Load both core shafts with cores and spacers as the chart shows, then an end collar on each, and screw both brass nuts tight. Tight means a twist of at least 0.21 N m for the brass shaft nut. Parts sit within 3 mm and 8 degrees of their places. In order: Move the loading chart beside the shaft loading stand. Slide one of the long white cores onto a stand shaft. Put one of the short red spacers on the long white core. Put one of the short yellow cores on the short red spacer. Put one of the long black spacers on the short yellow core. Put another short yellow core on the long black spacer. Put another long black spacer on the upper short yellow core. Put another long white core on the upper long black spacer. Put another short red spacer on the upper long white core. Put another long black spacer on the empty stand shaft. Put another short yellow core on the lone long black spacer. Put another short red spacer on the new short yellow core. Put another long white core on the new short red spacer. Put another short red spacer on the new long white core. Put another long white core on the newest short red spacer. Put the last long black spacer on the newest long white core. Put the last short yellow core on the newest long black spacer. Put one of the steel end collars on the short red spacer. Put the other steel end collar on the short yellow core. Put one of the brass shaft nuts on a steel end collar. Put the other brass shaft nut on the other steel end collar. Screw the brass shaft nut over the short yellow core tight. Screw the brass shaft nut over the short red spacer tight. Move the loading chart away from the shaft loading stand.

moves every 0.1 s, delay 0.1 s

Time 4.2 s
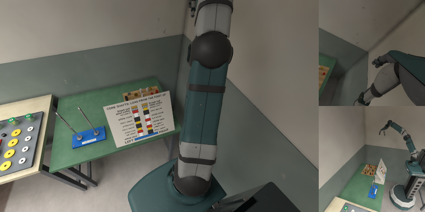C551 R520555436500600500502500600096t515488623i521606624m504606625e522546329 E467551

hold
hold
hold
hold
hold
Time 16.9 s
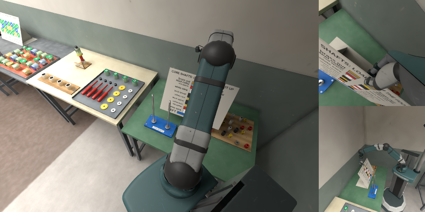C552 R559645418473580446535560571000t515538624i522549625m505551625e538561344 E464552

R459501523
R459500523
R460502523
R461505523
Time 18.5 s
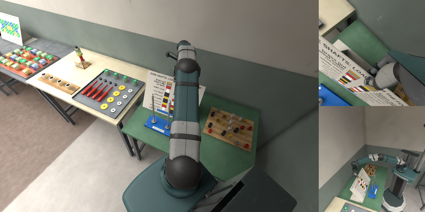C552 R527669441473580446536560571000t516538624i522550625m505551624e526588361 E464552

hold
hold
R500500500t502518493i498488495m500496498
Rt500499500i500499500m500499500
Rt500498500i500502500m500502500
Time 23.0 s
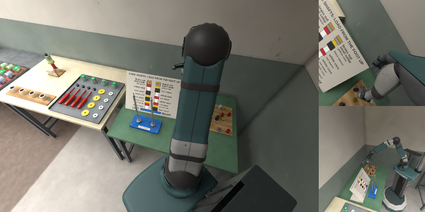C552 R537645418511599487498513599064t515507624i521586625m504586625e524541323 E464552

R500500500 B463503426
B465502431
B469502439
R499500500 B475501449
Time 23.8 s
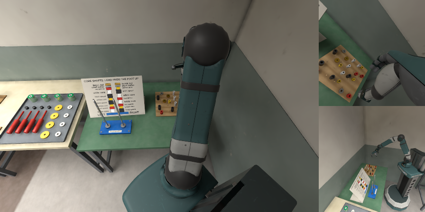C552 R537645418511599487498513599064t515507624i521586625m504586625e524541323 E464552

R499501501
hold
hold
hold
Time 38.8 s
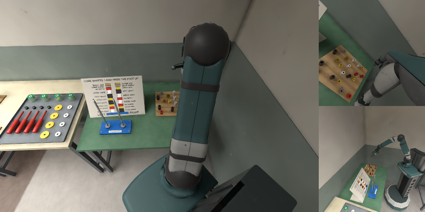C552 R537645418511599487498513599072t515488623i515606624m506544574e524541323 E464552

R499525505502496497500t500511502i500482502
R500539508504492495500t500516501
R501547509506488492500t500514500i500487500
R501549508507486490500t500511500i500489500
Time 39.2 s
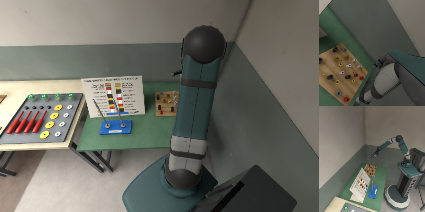C552 R537660421519598494488509599048t515503624i515588626m506544574e525547331 E464552

R501547508508486489500t500513500i500489500
R500545506508486489500t500514500i500488500
R499543505508486488500t500511500i500494500
R497543504507486488500t500509500i500495500
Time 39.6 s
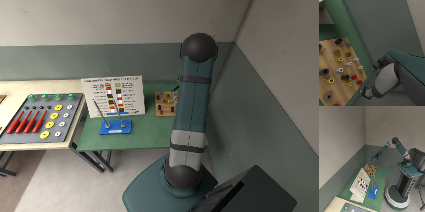C552 R538679425534593510469502595027t515517624i515575626m506544574e526556342 E464552

R496543504507486488500t500501500i500495500
R493544504508486487500t501511498i501484497m500500498
R491546503508486487500t500503499i500495499m500500499
R488547505507487488500t501513497i501489497m500500498
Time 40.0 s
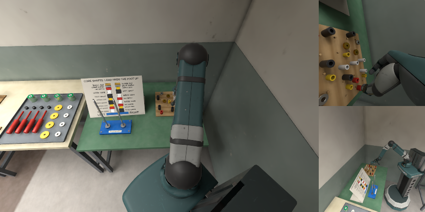C552 R536697427547584527450500587013t516526623i516564624m506544573e525570353 E464552

R486546508506488489500t499497501i499507501m500500501
R486537511504491493500
R489524512503495497500m500500502
R493511508
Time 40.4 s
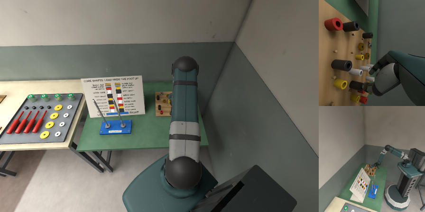C552 R532712431551577538440500580018t515524624i515570625m506544574e523586361 E464552

hold
hold
hold
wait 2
R500507500
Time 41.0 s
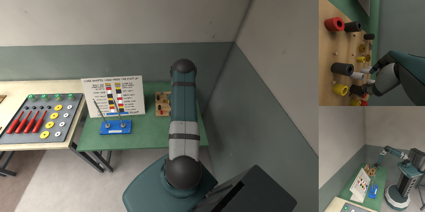C552 R531713432551577539439500579019t515523624i515571625m506543574e522587361 E464552

R500514499
R501517499
R501515499
R500508500
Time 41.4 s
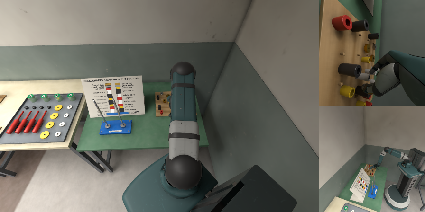C552 R531719432551576539439500580019t515523624i515571625m506543574e522592363 E464552

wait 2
R500500499
Rt500506500i500497500
hold
Rt500506500i500497500
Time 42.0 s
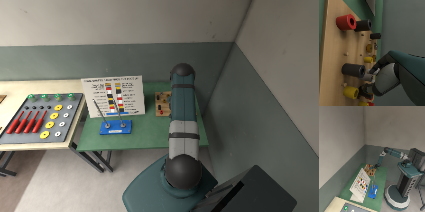C552 R531720432551576539439500580016t515525624i515569625m506543574e522593363 E464552

Rt500505500i500497500
Rt500504500i500497500
Rt500504500i500496500
Rt500504500i500496500
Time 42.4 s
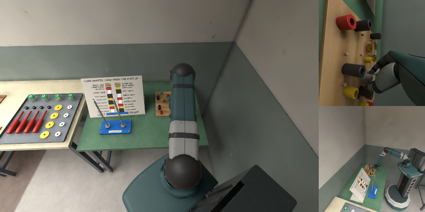C552 R531720432551576539439500580008t515531624i515566625m506543574e522593363 E464552

Rt500504500i500496500
R500498500t500501500i500501500
R499488500t500504499i500497499m500500499
R497475499500499500500t501505498i501495498m500500497
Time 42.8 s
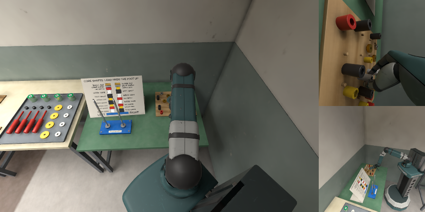C552 R531719432551577539439500580006t515533625i515565625m506544574e522591363 E464552

R489463496500498500500t501506498i501493499
R480457492500496500500i501494499m500500497
R472456489500494500500m500500497
R466458486499493500500m500500497
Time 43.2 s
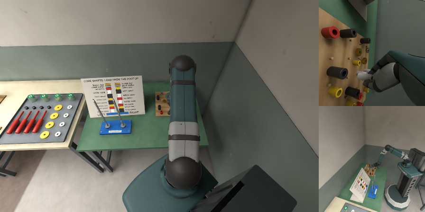C552 R525703430550576542436500577004t515534624i516563625m506544571e518576356 E464552

R463462484499493500500m500500497
R461464483500492500500
R459466482500491500500m500500497
R457466482500491500500
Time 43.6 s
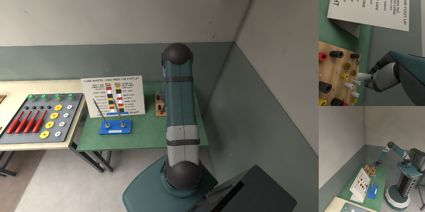C552 R509687423545576547428500569004t515534624i516563625m507544568e511561346 E464552

R456468481500491500500
R455469481499490500500
R455471481499490500500
R454472481500490501500
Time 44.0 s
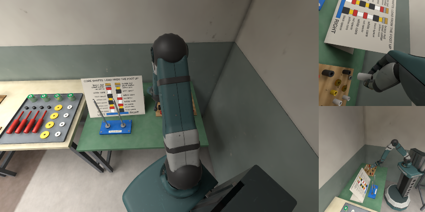C552 R491673415538576552419501559004t515534624i516563625m507544566e504550334 E464552

R453472480500490501500
R453472480500489500500
R453472481500489500500
R452473481499489500500
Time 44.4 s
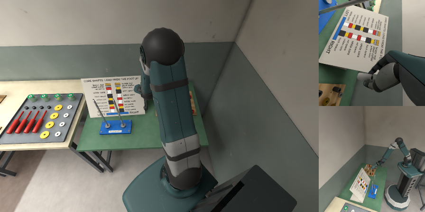C552 R472662407530576558411500546004t515534624i516563625m507544566e500543322 E464552

R452474480499489500500
R451475479500489501500
R451476479500489501500
R451477480500489500500
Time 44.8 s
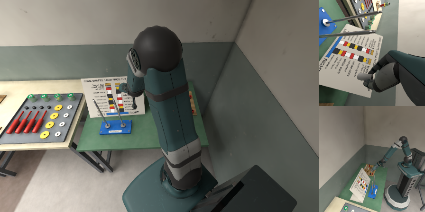C552 R452651399520576561405500531004t515534624i516563625m507544566e498539313 E464552

R451478480500489500500
R450480479499489501500
R449481479500490501500
R449484478500490500500
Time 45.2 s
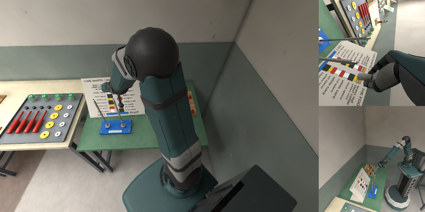C552 R432642391511576564401500516004t515534624i516563625m507544566e496537307 E464552

R450489478500490500500
R453494478500491500500
R462501483500493500500
R473507488500495501500
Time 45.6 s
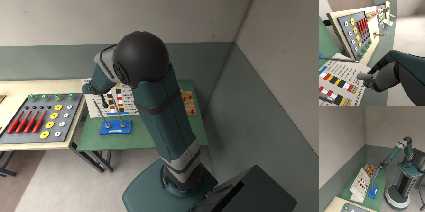C552 R413638382502576565400501502004t515534624i516563625m507544566e490539306 E464552

R485506493
R494502496500499500500
R499500498
hold
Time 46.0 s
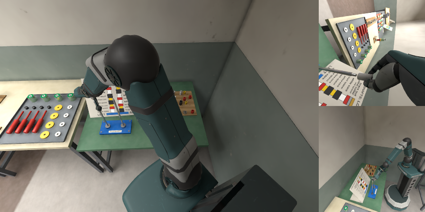C552 R407640380500576564400500499004t515534624i516563625m507544566e488540306 E464552

hold
R500502499
R501503499
R501504499
R501504500
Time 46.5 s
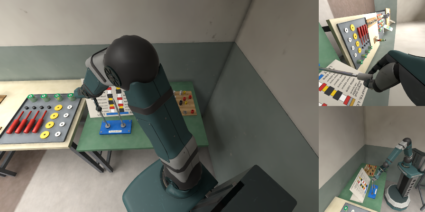C552 R408641380500576564400500499004t515534624i516563625m507544566e488540306 E464552

R500504500
R500504500
R500505500
R500504500
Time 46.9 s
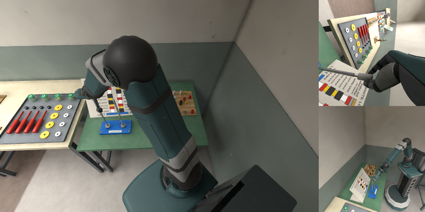C552 R408642379500576564400500499004t515534624i516563625m507544566e487540307 E464552

R500503500
R500501500
hold
hold
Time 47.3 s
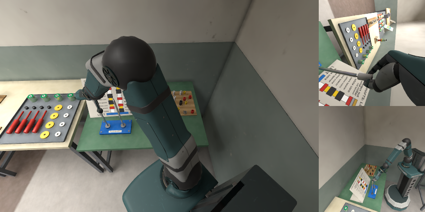C552 R408643379500576564400500499004t515534624i516563625m507544566e486541307 E464552

R500509500
R500521500
R500534500
R500542500
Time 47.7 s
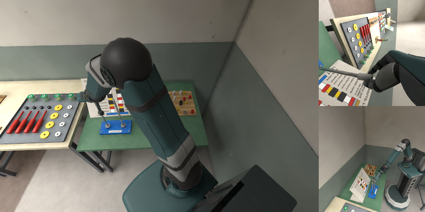C552 R408651380500577564400500499004t515534624i516563625m507544566e483544311 E464552

R500546500
R499548500500500501500
R499548500
R500548500
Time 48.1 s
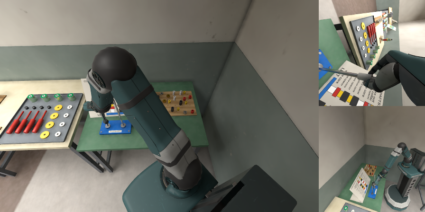C552 R407671380499577564400500499004t515534624i516563625m507544566e473554319 E464552

R500548499500500500500
R500549499
R500549499
R501548499
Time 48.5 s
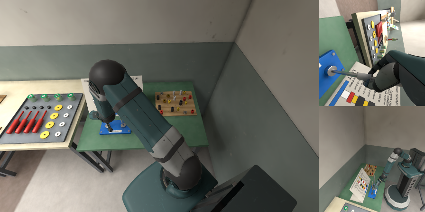C552 R408692380500577564400500499004t515534624i516563625m507544566e464568327 E464552

R501547499
R500544500
R500536500
R500525499
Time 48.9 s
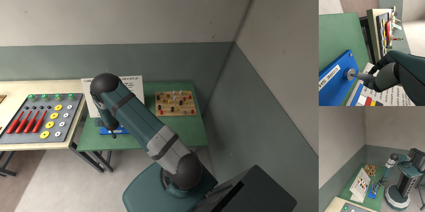C552 R408710380500577564400500500004t515534624i516563625m507544566e458583332 E464552

R500513499
R500504500
hold
hold
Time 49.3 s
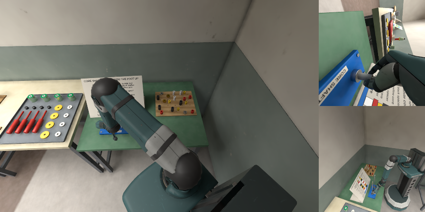C552 R408713380500576564400500499004t515534624i516563625m507544566e457586333 E464552

R500501499t501503499i500496499
Rt500501500i500499500
R501500499t500499500i500501500
R501498497t500497500i500503500
R501493490500499500500t500495500i500505500
R504487483500498500500t500487500i500512500m500499503
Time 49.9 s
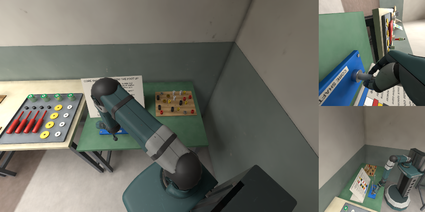C552 R408713378499577564400500499007t515532624i515566625m507544566e457585332 E464552

R516484478i500508500m500500505
R529484477i500504500m500500506
R542486482500503500500m500500505
R550490489500505500500m500500504
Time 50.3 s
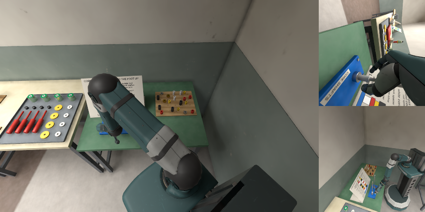C552 R416706369498577564400500498023t515521624i515574625m507543571e460576329 E464552

R555493496500507500500
R556495501500509499500
R557497505500511500500
R557499508500512500500
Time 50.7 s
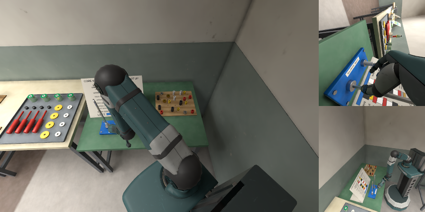C552 R439703367506577564400500509024t515520624i515574626m507543574e467572334 E464552

R556501511500512499500
R556501513500513499500
R556501515500514499500
R555502517500515500500
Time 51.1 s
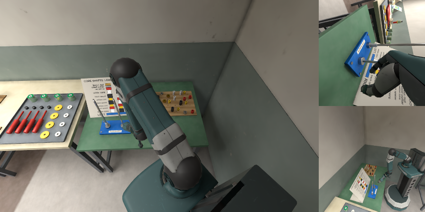C552 R462704371517577562404500527024t515520624i515574626m507543574e478573343 E464552

R555502519501515500500
R555502519501516499500
R555502520500516499500
R554502521500516499500
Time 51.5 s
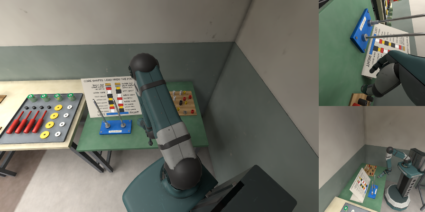C552 R485704379530577557412500548024t515520624i515574626m507543574e493574351 E464552

R553502522500515500500
R553502522500515500500
R552503523500515500500
R553504524500514499500
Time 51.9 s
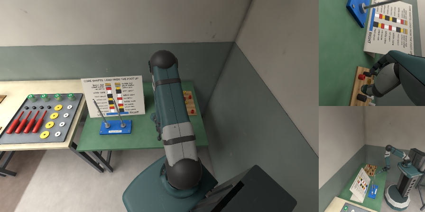C552 R507705388542577548425500566024t515520624i515574626m507543574e509575355 E464552

R552504525500513499500
R552504525500513500500
R552504526500513500500
R551505526500512500500
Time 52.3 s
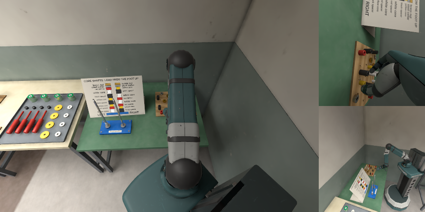C552 R528707398551577539439500579024t515520624i515574626m507543574e523576357 E464552

R551505527500511499500
R550505527500510499500
R549506526501509499500
R545508522501508500500
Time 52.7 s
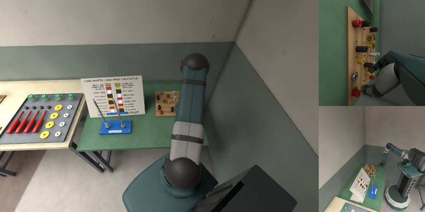C552 R549710409556577531452500588024t515520624i515574626m507543574e535580357 E464552

R537508516500507500500
R526506509500505500500
R514503504
hold
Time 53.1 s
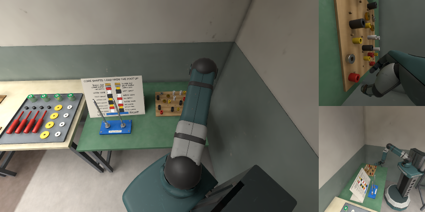C552 R563713415559577526460500591024t515520624i515574626m507543574e541584357 E464552

hold
hold
R500510500
R500520500
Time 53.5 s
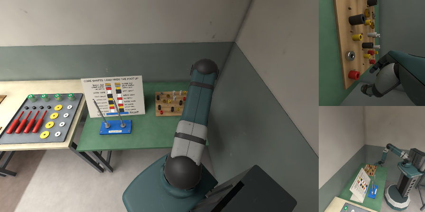C552 R563714415559576526460500592024t515520624i515574626m507543574e541585358 E464552

R500524500
R500520500
R499512500
hold
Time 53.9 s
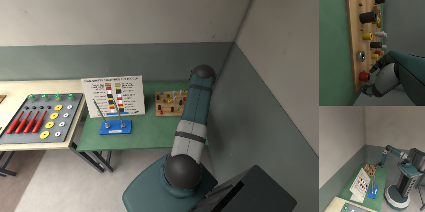C552 R563722415559576526460500592024t515520624i515574626m507543574e542593360 E464552

hold
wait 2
Rt501505500i500495500
hold
Rt500504500i500495500
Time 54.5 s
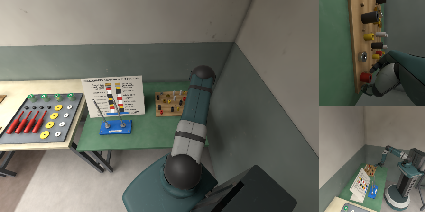C552 R563722415559576526460500591018t515523624i515570626m507543574e542593360 E464552

Rt500504500i500494500
hold
Rt500504500i500494500
Rt500504500i500494500
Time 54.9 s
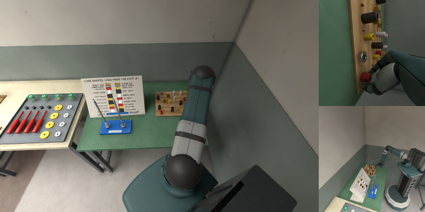C552 R563722415559576526460500591012t515527624i515565626m507543574e542593360 E464552

Ri500494500
Ri500496498
Rt500504499i501495498m500500497
Rt500508498i501494498
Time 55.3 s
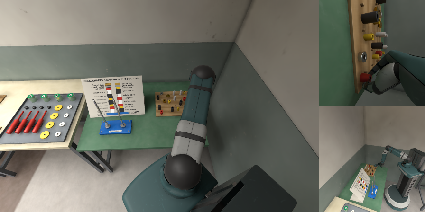C552 R563722415559576526460500591010t515527625i515562625m507543574e542593360 E464552

Ri501493499m500500497
Rm500500497
Rm500500497
Rt501507499m500500497
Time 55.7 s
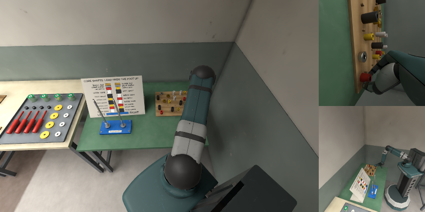C552 R563722415559576526460500591010t515528624i515562626m507544569e542593360 E464552

R500498500m500500497
R499488500
R497476500
R488464500500498500500m500501498
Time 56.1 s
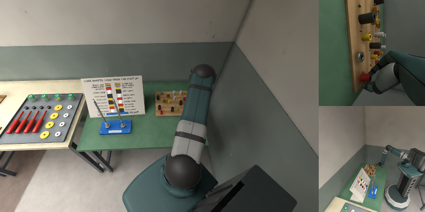C552 R562717415559576526459500591010t515528625i515562626m507544567e541588358 E464552

R478458501500495500500
R468457501500493500500
R462461501499492500500
R458463500500491500500
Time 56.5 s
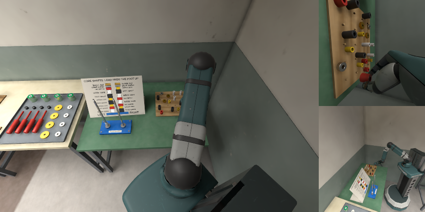C552 R550700416557576531451500587010t515528625i515562626m507545565e533572353 E464552

R455466498500491500500
R453468497500490500500
R451470497500490500500
R451471496500490500500
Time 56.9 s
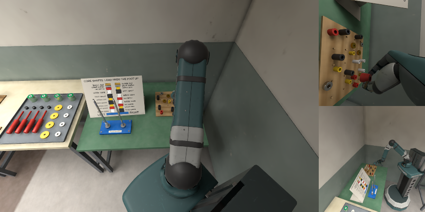C552 R531686415552576539440500580010t515528625i515562626m507545565e522560346 E464552

R450472495499490500500
R450473494499489500500
R449473493500489500500
R448474492500489501500
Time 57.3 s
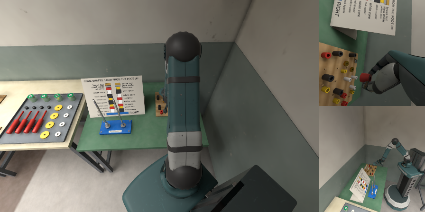C552 R510675412545576546428501569010t515528625i515562626m507545565e513550336 E464552

R447475491500489501500
R447476490500489501500
R447476489500488500500
R448477489500488500500
